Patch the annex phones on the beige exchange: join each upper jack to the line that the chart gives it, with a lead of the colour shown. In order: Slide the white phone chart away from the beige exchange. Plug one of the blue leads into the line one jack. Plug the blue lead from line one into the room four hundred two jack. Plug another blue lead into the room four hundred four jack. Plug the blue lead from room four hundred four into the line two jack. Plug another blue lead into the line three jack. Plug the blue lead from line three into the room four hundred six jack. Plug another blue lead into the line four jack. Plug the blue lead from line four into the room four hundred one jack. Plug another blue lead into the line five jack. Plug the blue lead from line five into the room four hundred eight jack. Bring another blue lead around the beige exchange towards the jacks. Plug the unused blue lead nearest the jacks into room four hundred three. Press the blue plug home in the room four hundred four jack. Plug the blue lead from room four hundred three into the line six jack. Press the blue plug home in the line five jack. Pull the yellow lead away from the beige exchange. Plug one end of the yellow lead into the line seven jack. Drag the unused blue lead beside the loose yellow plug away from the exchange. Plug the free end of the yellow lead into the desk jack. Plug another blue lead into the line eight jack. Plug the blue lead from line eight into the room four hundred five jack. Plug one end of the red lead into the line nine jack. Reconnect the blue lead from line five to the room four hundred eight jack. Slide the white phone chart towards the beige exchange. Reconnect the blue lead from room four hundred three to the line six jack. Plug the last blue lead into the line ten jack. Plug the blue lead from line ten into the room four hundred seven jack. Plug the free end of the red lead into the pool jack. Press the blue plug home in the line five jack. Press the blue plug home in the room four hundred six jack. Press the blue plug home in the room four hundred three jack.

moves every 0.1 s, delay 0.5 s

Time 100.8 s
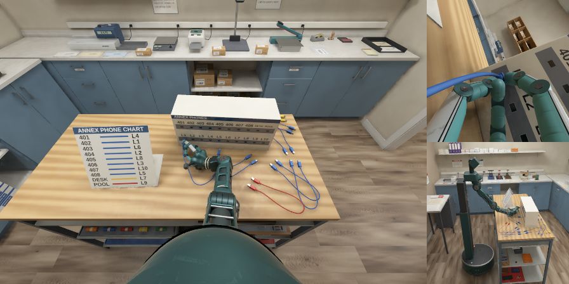C551 R464671386432492573561438549008t500494653i517510655m510494634e508635294 E500550

R500501505
R500501507
R500501508
R500501508
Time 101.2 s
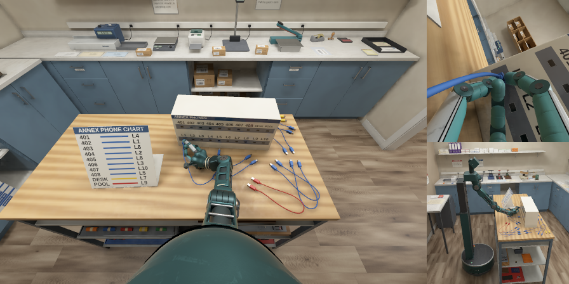C551 R465671386432492573561438550008t500494653i517510655m510494633e508634295 E500550

hold
hold
hold
R500501506
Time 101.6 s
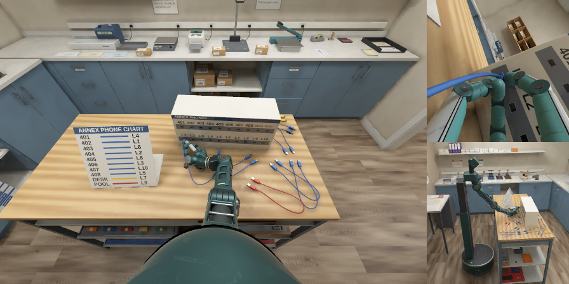C551 R465671387432492573561438550008t500494653i517510655m510494633e508634296 E500550

R500501507
hold
hold
R500501504
